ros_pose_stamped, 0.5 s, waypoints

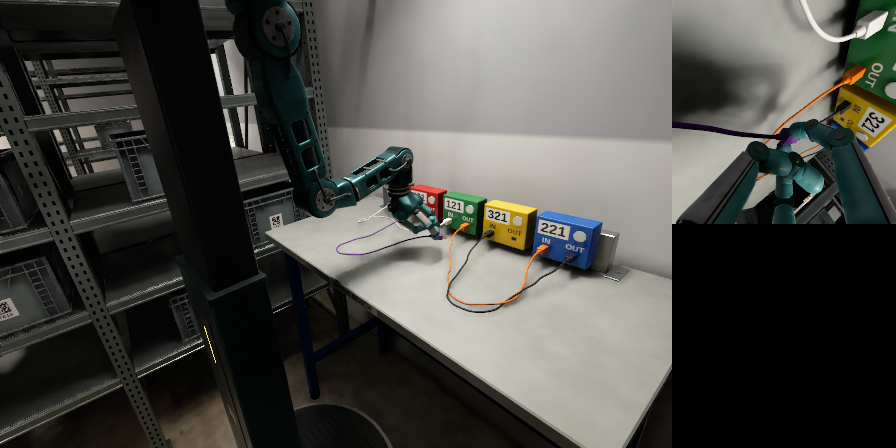R 451 -100 65, 37 -52 -77, 44 -63 63, 24, tips 0 29 105, 14 8 150, -13 7 149. Base. Camera -265 -636 479, 54 75 -38, 78 -61 -10
pose: {position: {x: 0.4511, y: -0.1001, z: 0.0648}, orientation: {x: 0.898, y: 0.283, z: 0.102, w: 0.321}}
gripper: {position: 0.0236}
thumb: {thumb_x: 0.0000, thumb_y: 0.0294, thumb_z: 0.1048}
index: {index_x: 0.0141, index_y: 0.0082, index_z: 0.1501}
middle: {middle_x: -0.0127, middle_y: 0.0074, middle_z: 0.1493}
base: {forward: 0.0000, left: 0.0000, turn_left: 0.000}

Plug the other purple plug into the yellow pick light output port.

pose: {position: {x: 0.5080, y: -0.2374, z: 0.0703}, orientation: {x: 0.740, y: 0.580, z: 0.210, w: 0.267}}
gripper: {position: 0.0090}
thumb: {thumb_x: 0.0000, thumb_y: 0.0294, thumb_z: 0.1047}
index: {index_x: -0.0005, index_y: -0.0006, index_z: 0.1414}
middle: {middle_x: 0.0014, middle_y: -0.0002, middle_z: 0.1409}
base: {forward: 0.0002, left: 0.0000, turn_left: 0.000}
